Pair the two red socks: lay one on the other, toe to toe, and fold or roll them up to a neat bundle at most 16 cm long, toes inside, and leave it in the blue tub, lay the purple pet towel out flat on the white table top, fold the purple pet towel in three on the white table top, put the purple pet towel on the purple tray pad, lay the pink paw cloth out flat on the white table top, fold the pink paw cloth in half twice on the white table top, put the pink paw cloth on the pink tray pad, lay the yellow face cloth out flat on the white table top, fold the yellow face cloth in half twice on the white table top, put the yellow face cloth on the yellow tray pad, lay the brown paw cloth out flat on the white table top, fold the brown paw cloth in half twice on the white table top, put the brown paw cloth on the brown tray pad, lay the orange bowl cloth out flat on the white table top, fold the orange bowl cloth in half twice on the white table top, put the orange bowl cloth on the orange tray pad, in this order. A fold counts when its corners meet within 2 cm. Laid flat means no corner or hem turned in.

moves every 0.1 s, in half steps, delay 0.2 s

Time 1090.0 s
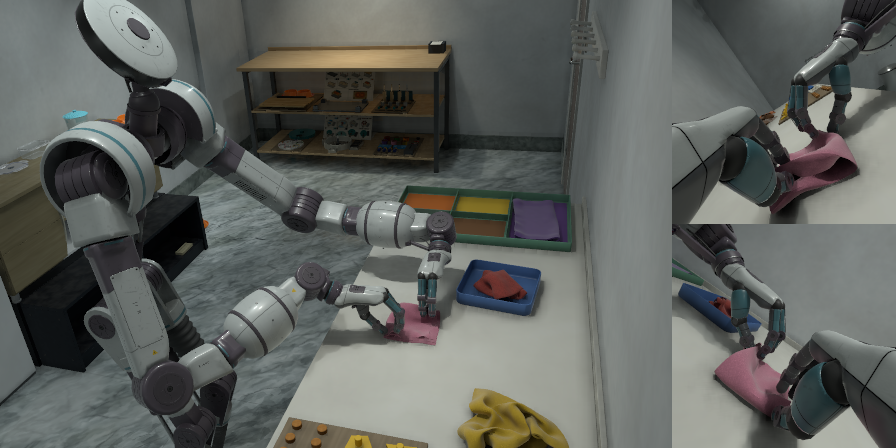C527 R519747583541591492589458483021t521537653i530578654m506579654e389727513 L546746598489588454520547586000t523448651i530428654m506430653e459706686

R506502499506500523500t500498500i500502500m500501500
R508502499504500522500t500497500m500502500
R510502498503500520500t501496500e535488502
R508502499503500520500m500501500
R506502499503500520500
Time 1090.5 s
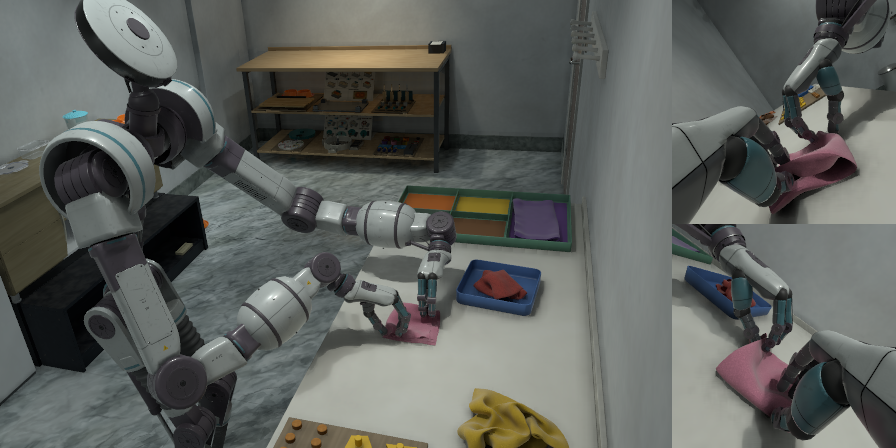C527 R520748583522597496596477481024t521536653i530580654m506581655e398725515 L546746598489588454520547586000t523448651i530428654m506430653e459706686

R502502500503500516500
R502502500502500510500
R502502500501500506500
Rt499500500
hold
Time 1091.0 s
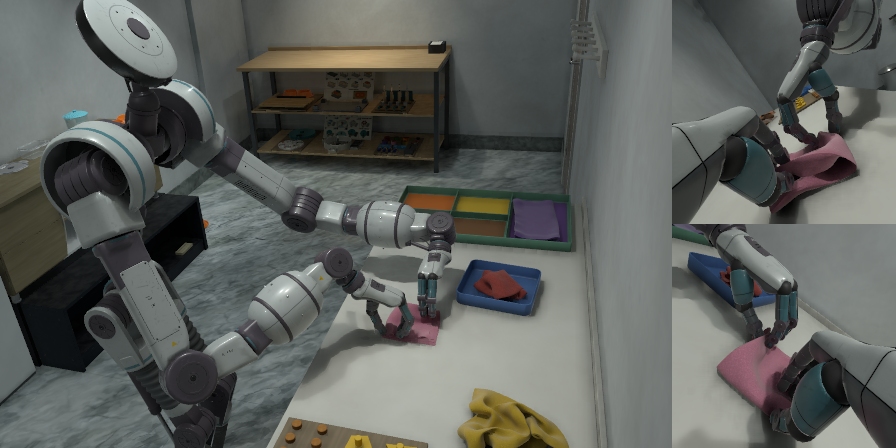C527 R520749583510599498598490481026t522534653i530581654m506581655e403723516 L546746598489588454520547586000t523448651i530428654m506430653e459706686

Rt500501500
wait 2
R498498500499500492500 L500502500
R496498501497500484500t500499500i500502500m500501500
R494496501496500478500 L498502500
R496494501496500476500t500498500i500502500m500502500 L498502500t501479491i499516494m500508497
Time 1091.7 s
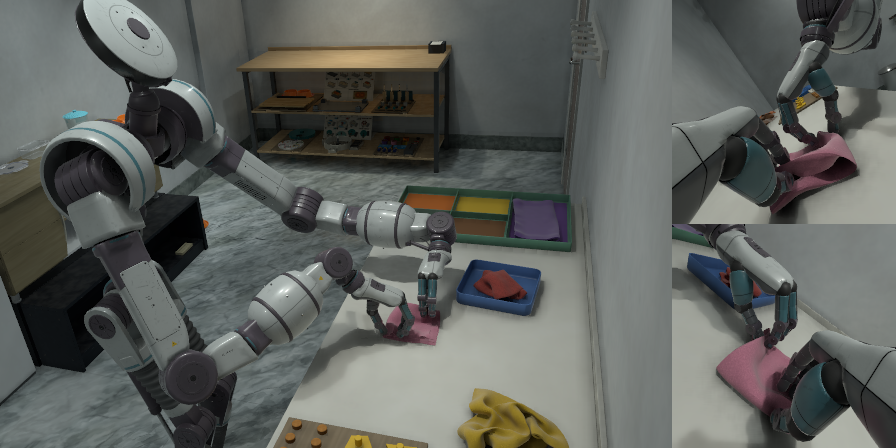C527 R520749583515599497597485481026t521535653i530581654m506581655e401724515 L546746598489588454520547586000t523448651i530428654m506430653e459706685

R500492500497500480500t500497500i500502500m500503500 Lt500485495i499512496m500506498
R500490500497500484500m500502500 Lt500488495i499510496m500505498
R504482499t500496500i500503500m500503500 Lt500493497i499507497m500503498
R503476495t500498500i500502500m500501500e510494490 L500502502t499501500i500503499m500500499
R508466488501496504500t500496500i500504500m500504500 L501500504t498511502i500496501m500494501
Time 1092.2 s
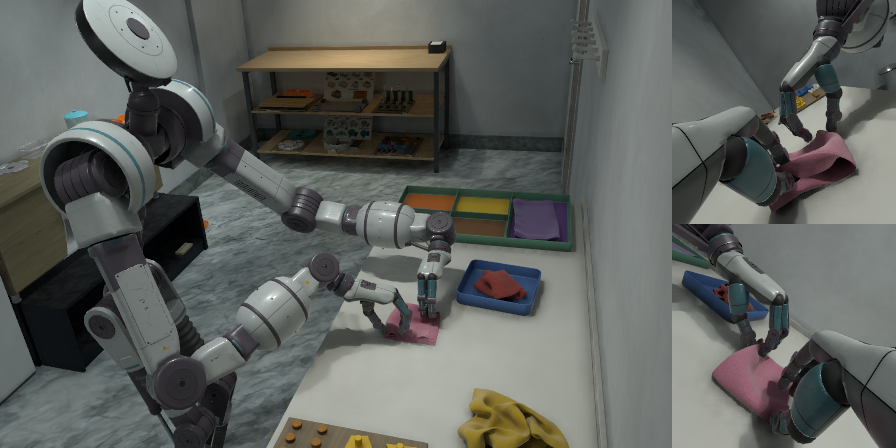C527 R521746583530595494593469482032t521532653i530584654m506584655e395725514 L546746598489588454520547586000t523449651i530428654m506430654e459706686

R513462480501492508500t500499500i500502500m500502500 L501498506t498510502i500497501m500496501
R519458472502488510500t500496500i500504500m500505500 L503496506t499513502i500493501m500493501
R523462468502486510500t500498500i500501500m500501500 L503498508t499508501i500498500m500498500
R528470461502486510500t500495500i500504500m500504500 L502498510t500509501i500496500m500496500
R530478460502486510500t500498500i500501500m500501500 L502496514t500511500i500495500m500494500
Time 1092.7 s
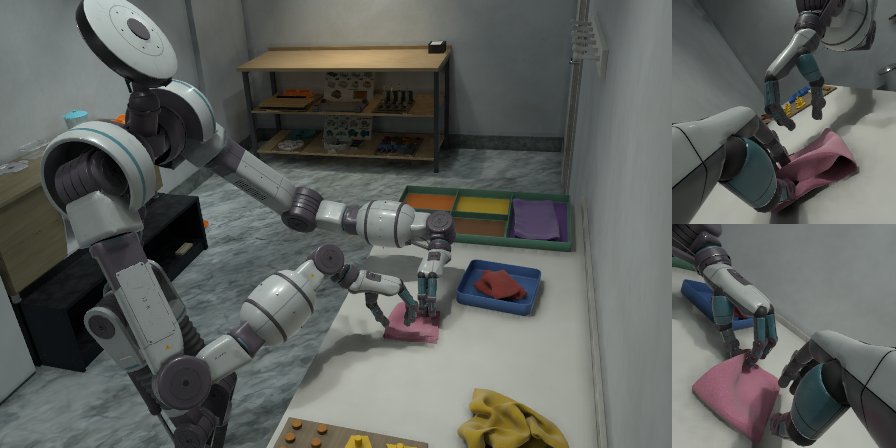C527 R524736578525597497596475489041t521527653i530589654m506589655e402720507 L546746600489588454520547586018t521462653i530423655m506423654e459706686

R530486462502488510500t500496500i500504500m500504500 L503494516502500500500t500511500i500494500
R529490467501490508500e525468471 L503492520504500499500t500507499
R522494474501492506500 L504486524506500499500t500498500m500498500
R516498477500494502500 L503480530508500499500t501495500
R511502484500496500500 L500474536512500498500
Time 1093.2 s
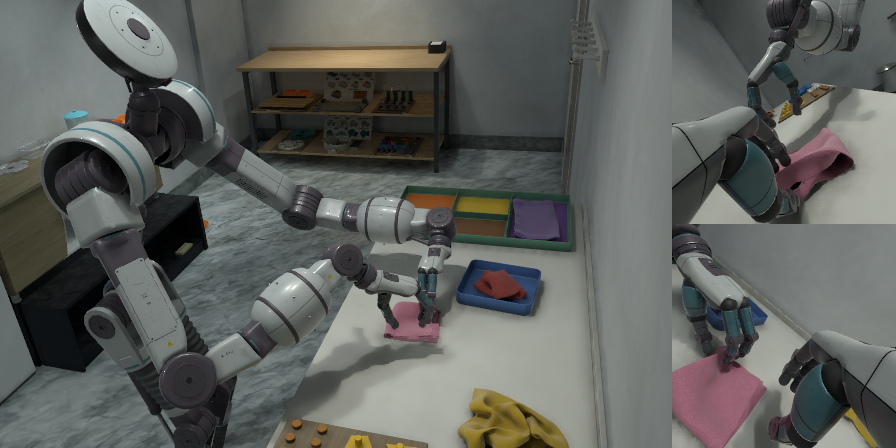C527 R531732569517598500598483499049t521523653i530593655m506593655e408712499 L547744605490590457520545587035t521473653i530417655m506417654e459705689

R508500488500496500500 L499470541514500498500t500497500
L499466541511500496500
L498466537510502498500
L497472529510500498500e506482532
L500478520508500499500
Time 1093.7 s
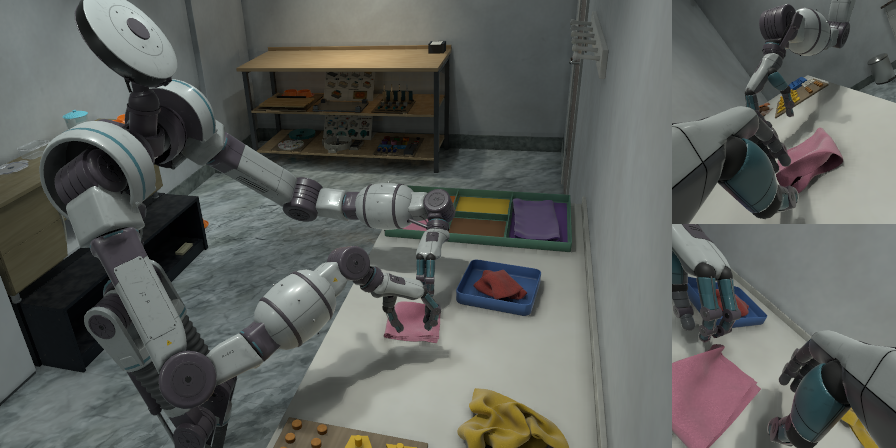C527 R533733566517599500599483502050t521523653i530593655m506593655e408710497 L547736615492594466521535591030t521467653i530417655m506417654e459701698

L500490512
hold
hold
hold
hold
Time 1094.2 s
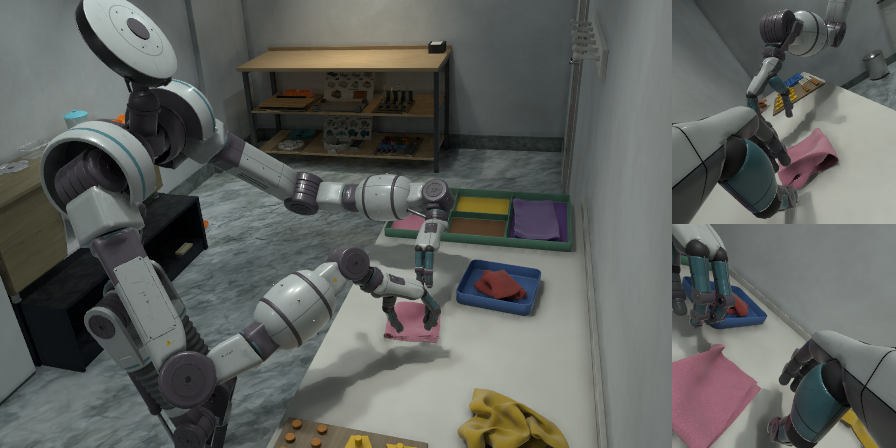C527 R533733566517599500599483501050t521523653i530593655m506593655e408710497 L547734618493595470521531593030t521467653i530417655m506417654e460699701

L498498490t500501500i500498500m500499500
L498496478t500502500m500498500
L498496464496500501500t500504500i500496500m500496500
L498496456t500502500i500499500m500499500
L500498455494500501500t500504500i500496500m500496500
L501498459494500501500t500501500i500499500m500499500
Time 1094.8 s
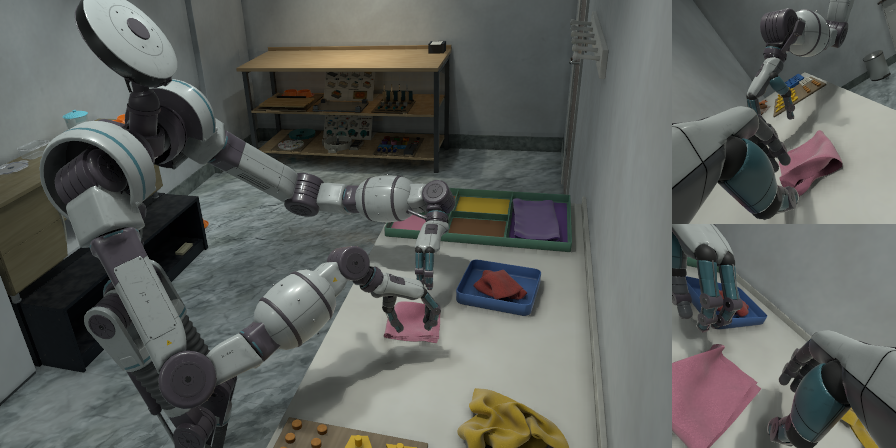C527 R533733566517599500599483501050t521523653i530593655m506593655e408710497 L546733612492594468521533592036t521470653i530414655m506414654e461700698

L500500467494500501500t500504500i500496500m500496500
L502502475494500501500t500501500i500499500m500499500
L503514481t500504500i500496500m500496500
L502530487t500501500i500499500m500499500
L501540492t500504500i500496500m500496500
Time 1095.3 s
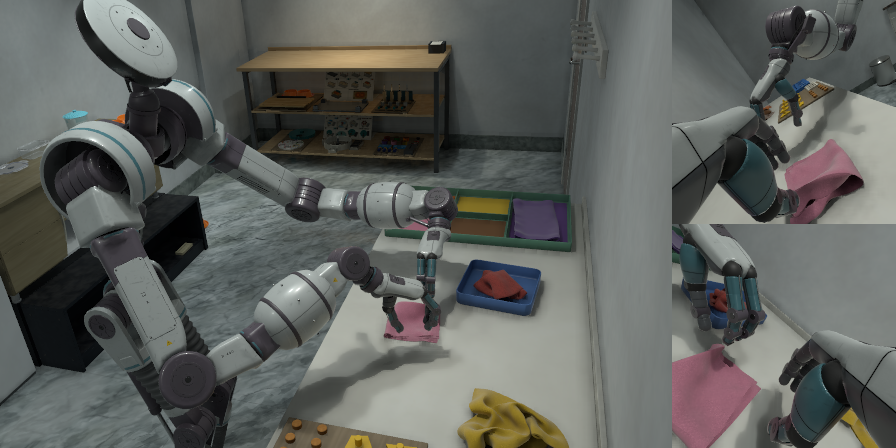C527 R533733566517599500599483501050t521523653i530593655m506593655e408710497 L547733603491593463521538590042t521473653i530411655m506411655e462701692

L501540494t500504500i500497500m500497500
L501532494
L499522494
L499512494
L499504494
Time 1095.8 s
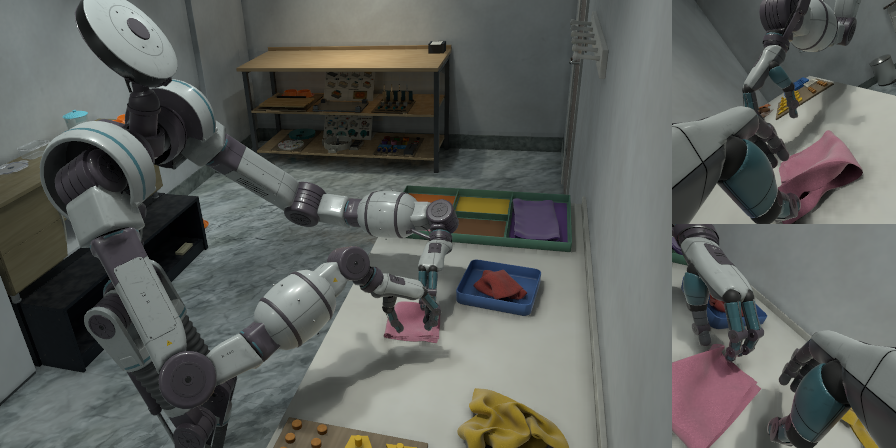C527 R533733566517599500599483501050t521523653i530593655m506593655e408710497 L547742601491593463521538590051t521478653i530406655m506406655e461703689

L499500494
L497500492
L496500490
L498500490
L498500490
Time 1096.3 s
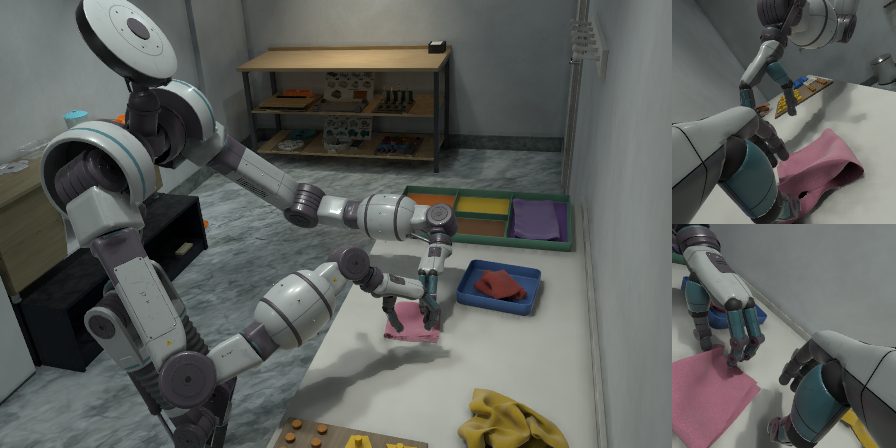C527 R533733566517599500599483501050t521523653i530593655m506593655e408710497 L547743599491593463521538590052t521478653i530406655m506406655e461704688

L498500490
L499500492
L499500494
L499500496
hold
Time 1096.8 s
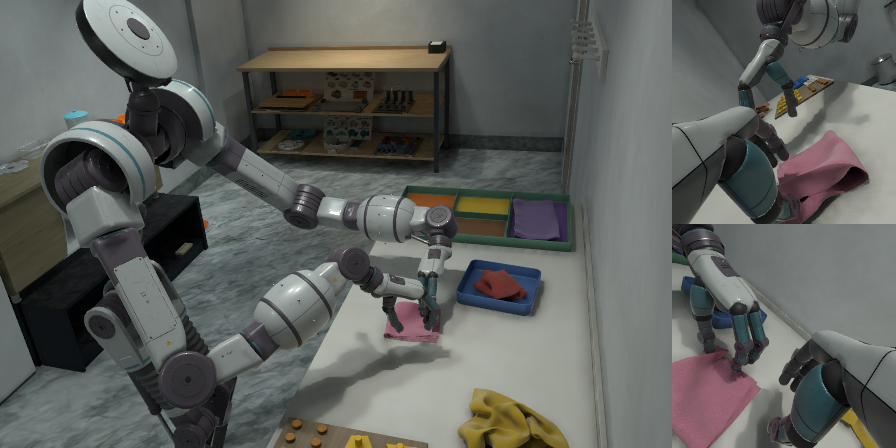C527 R533733566517599500599483501050t521523653i530593655m506593655e408710497 L546743597491593463521538590052t521478653i530406655m506406655e461704687

hold
R502500500500498502500 L501496506498500500500t501498500i500502500m500502500
R504500499501496504500t501501500i500499500m500499500 L502490514494500501500t501497500
R508502501499494506500 L506484521490500502500t500495500i500505500m500505500
R511504502499492508500t500502500m500498500 L508484525489500504500t500493499i500504499m500502499
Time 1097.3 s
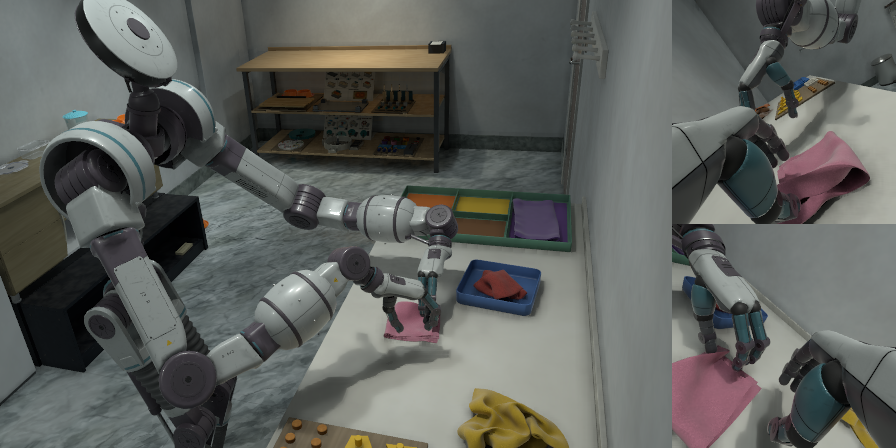C527 R533733566516599501599484502050t521523653i530593655m506593655e409710497 L546742597491592463521538590050t521477653i530407655m506407655e461704687

R515504505499490508500t500503500i500499500 L509490529489500504500t500499500i500501500m500501500
R517508507500490510500t500507499i500496499m500498499 L511494530488500502500t500498500i500503500m500503500
R524512512498490513500t500499500i500499500m500499500 L514500532490500502500t500496500i500506500m500507500
R530514519498490513500t500504500i500497500m500497500 L516502532492500503500t500492500i500510500m500510500
R530518523500490512500t500498501i500501501m500499501 L515506528494500503500t500489500i500511500m500511500
